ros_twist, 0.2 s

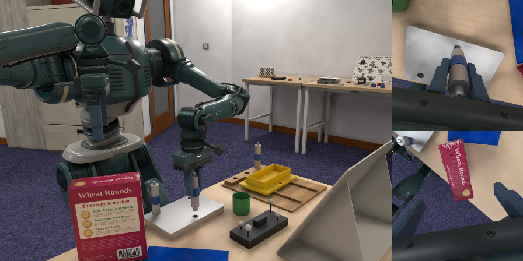R 350 -251 1072, 0 0 -100, 80 -60 0, 110. L 396 -5 843, 0 0 -100, 0 -100 0, 27. Base. Camera 992 -625 1249, -66 70 -26, 73 68 -3

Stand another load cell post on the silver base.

right_twist: {linear: {x: 0.000, y: 0.000, z: 0.000}, angular: {x: 0.00, y: 0.00, z: 0.00}}
right_gripper: {position: 0.110}
left_twist: {linear: {x: -0.003, y: 0.004, z: -0.023}, angular: {x: 0.00, y: 0.00, z: 0.00}}
left_gripper: {position: 0.000}
cmd_vel: {linear: {x: 0.000, y: 0.000}, angular: {z: 0.00}}
